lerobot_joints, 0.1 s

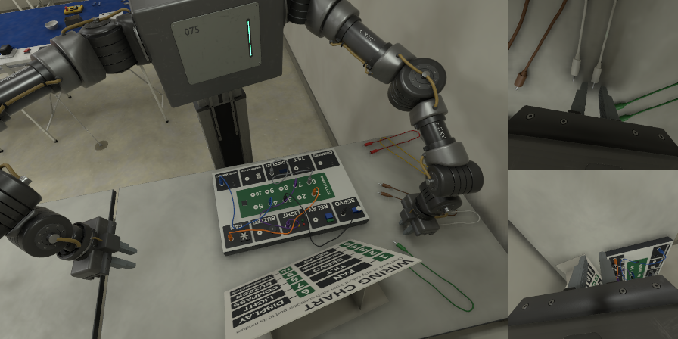R joints 97 62 -99 106 -73 12 57, 490 -373 231, 6 28 -96, -98 20 0, 22. L joints 75 26 -106 41 -65 8 3, 625 381 20, -1 0 -100, 96 -28 -1, 22. Torso joints 793. Base. Camera 774 -129 831, -55 15 -82, 36 93 -6
{"right_j1.pos": 96.9, "right_j2.pos": 62.2, "right_j3.pos": -98.6, "right_j4.pos": 106.2, "right_j5.pos": -72.7, "right_j6.pos": 11.9, "right_j7.pos": 57.3, "right_grip.pos": 20, "left_j1.pos": 75.1, "left_j2.pos": 25.6, "left_j3.pos": -106.2, "left_j4.pos": 40.7, "left_j5.pos": -65.2, "left_j6.pos": 7.7, "left_j7.pos": 2.7, "left_grip.pos": 20, "t1.pos": 792.9, "forward.pos": 0.0, "left.pos": 0.0, "turn_left.pos": 0.0}

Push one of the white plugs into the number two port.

{"right_j1.pos": 96.9, "right_j2.pos": 62.2, "right_j3.pos": -98.6, "right_j4.pos": 106.2, "right_j5.pos": -72.6, "right_j6.pos": 11.9, "right_j7.pos": 57.3, "right_grip.pos": 20, "left_j1.pos": 74.6, "left_j2.pos": 25.4, "left_j3.pos": -106.3, "left_j4.pos": 40.3, "left_j5.pos": -64.6, "left_j6.pos": 7.6, "left_j7.pos": 2.5, "left_grip.pos": 20, "t1.pos": 792.9, "forward.pos": 0.1, "left.pos": 0.0, "turn_left.pos": 0.0}
